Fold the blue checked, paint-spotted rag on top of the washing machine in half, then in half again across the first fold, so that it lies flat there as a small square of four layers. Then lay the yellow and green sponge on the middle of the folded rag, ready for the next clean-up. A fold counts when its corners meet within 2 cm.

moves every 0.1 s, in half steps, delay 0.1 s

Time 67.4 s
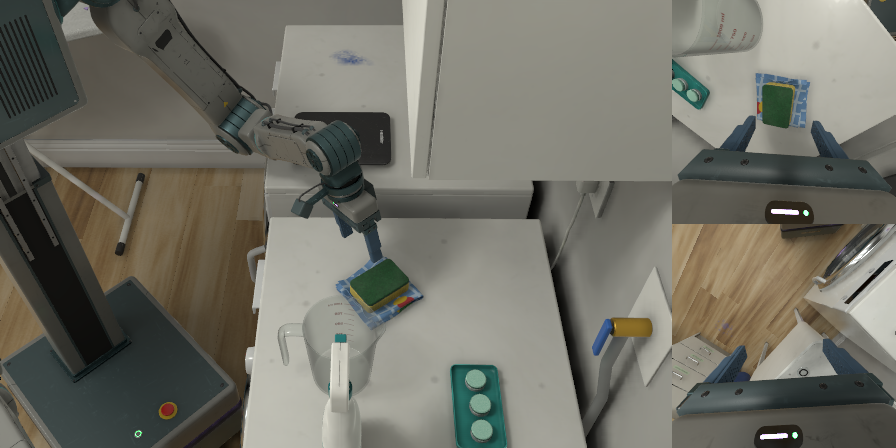C549 R424732312500600500573500568110e366710374 L506743450522597487445524580080e449735522

L482470510494500492500
hold
hold
hold
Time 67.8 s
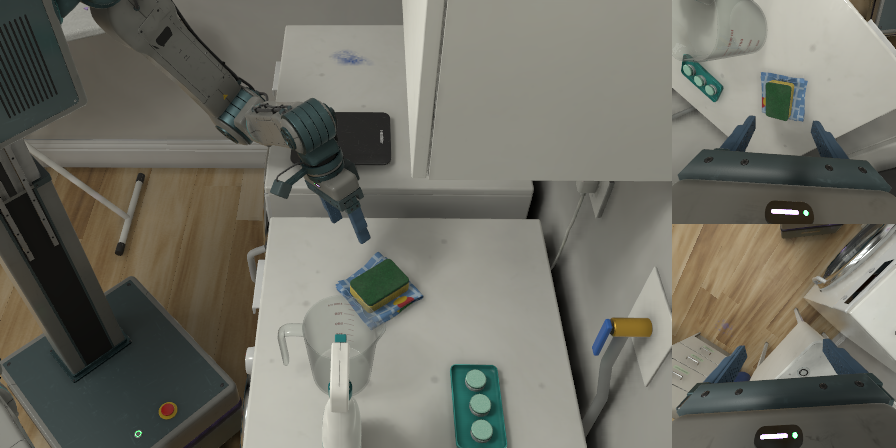C549 R424732312500600500573500568110e366710374 L503736452529594482447532579080e449734528

hold
hold
hold
hold
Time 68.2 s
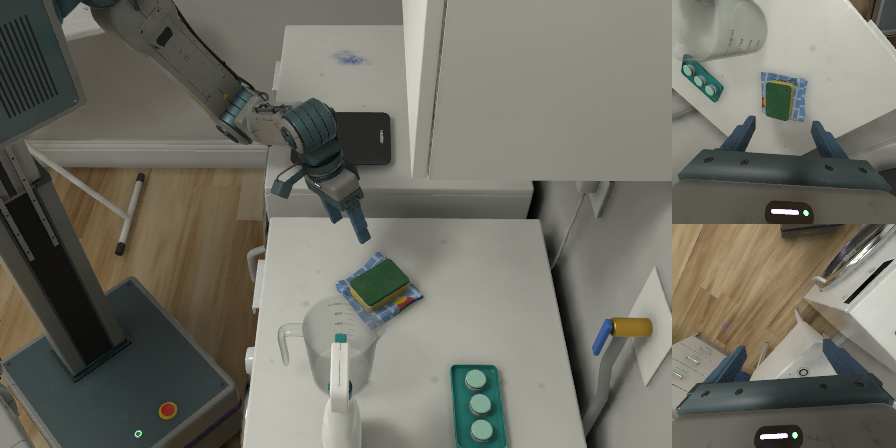C549 R424732312500600500573500568110e366710374 L503736452529594482447531579080e449734528

hold
hold
hold
hold
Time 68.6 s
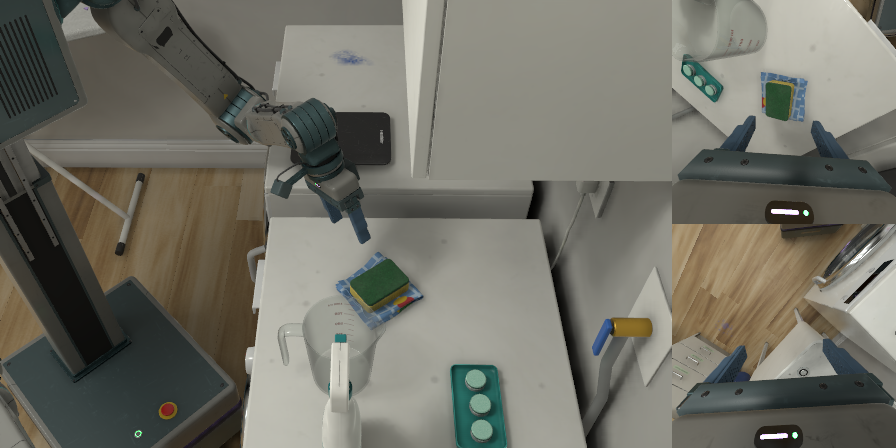C549 R424732312500600500573500568110e366710374 L503736452529594482447531579080e449734528

done
